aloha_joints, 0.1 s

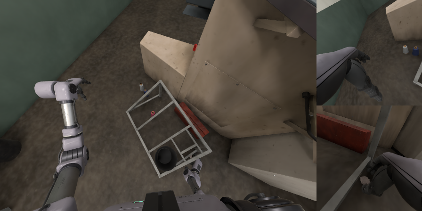R joints -26 -2 48 54 33 4, 95 -300 31, 37 10 -93, 52 -84 12, 42, tips 15 19 124, 23 76 125, 5 76 125, -13 76 122, -34 76 109. L joints 26 26 94 25 -82 2, 593 426 503, 0 0 -100, -100 0 0, 96, tips 15 12 123, 26 -105 124, 5 -106 125, -16 -106 122, -40 -102 103. Torso joints 12. Base. Camera 216 -4 1100, 36 -3 -93, -9 -100 0
[0.454, 0.449, 1.632, 0.443, -1.433, 0.026, 1.00, 0.015, 0.012, 0.123, 0.026, -0.105, 0.124, 0.005, -0.106, 0.125, -0.016, -0.106, 0.122, -0.040, -0.102, 0.103, -0.452, -0.032, 0.834, 0.937, 0.578, 0.063, 0.43, 0.015, 0.019, 0.124, 0.023, 0.076, 0.125, 0.005, 0.076, 0.125, -0.013, 0.076, 0.122, -0.034, 0.076, 0.109, 0.012, 0.000, 0.000, 0.000]

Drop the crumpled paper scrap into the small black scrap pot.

[0.451, 0.452, 1.634, 0.447, -1.434, 0.028, 1.00, 0.015, 0.012, 0.123, 0.026, -0.105, 0.124, 0.005, -0.106, 0.125, -0.016, -0.106, 0.122, -0.040, -0.102, 0.103, -0.414, -0.038, 0.761, 0.903, 0.604, 0.102, 0.45, 0.015, 0.018, 0.124, 0.023, 0.075, 0.125, 0.005, 0.077, 0.125, -0.014, 0.076, 0.121, -0.034, 0.077, 0.109, 0.012, 0.000, 0.000, 0.000]
